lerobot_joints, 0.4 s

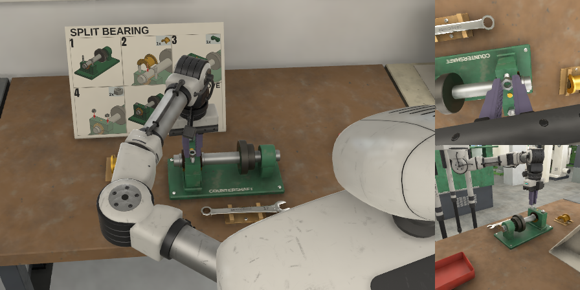R joints -47 95 84 90 -95 -96 148, 793 13 1017, 0 0 -100, 21 98 0, 16. Torso joints 690. Camera -80 343 1908, 67 -30 -68, -39 -92 3
{"j1.pos": -46.6, "j2.pos": 94.6, "j3.pos": 84.4, "j4.pos": 90.2, "j5.pos": -94.7, "j6.pos": -95.8, "j7.pos": 147.8, "grip.pos": 15, "t1.pos": 689.9}

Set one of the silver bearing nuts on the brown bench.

{"j1.pos": -51.6, "j2.pos": 95.5, "j3.pos": 84.1, "j4.pos": 92.4, "j5.pos": -95.7, "j6.pos": -95.8, "j7.pos": 142.1, "grip.pos": 0, "t1.pos": 687.5}
